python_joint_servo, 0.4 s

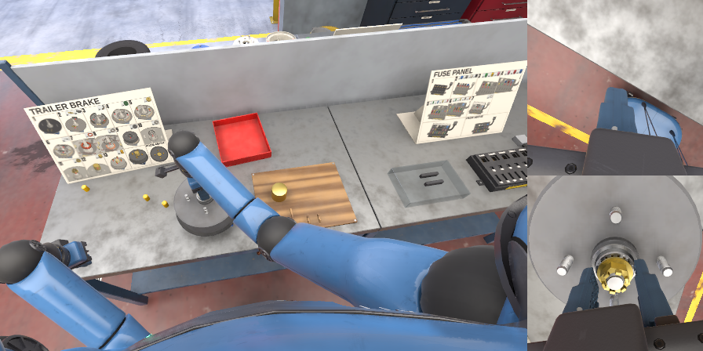R joints -37 34 72 0 -106 114, 520 114 149, 0 0 -100, -98 -21 0, 40. L joints 43 -6 130 7 -109 -20, 346 429 167, 26 9 -96, 34 -94 0, 0. Torso joints 808. Base. Camera 99 -12 850, 53 -9 -84, -17 -99 0
right.servo_j([-0.644, 0.592, 1.256, -0.002, -1.846, 1.998])
right.gripper.move(0.040)
left.servo_j([0.747, -0.108, 2.265, 0.115, -1.895, -0.348])
left.gripper.move(0.000)
torso.move(0.808)
base.move(0.000, 0.000, 0.000)

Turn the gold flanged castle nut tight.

right.servo_j([-0.642, 0.596, 1.248, 0.005, -1.849, 1.146])
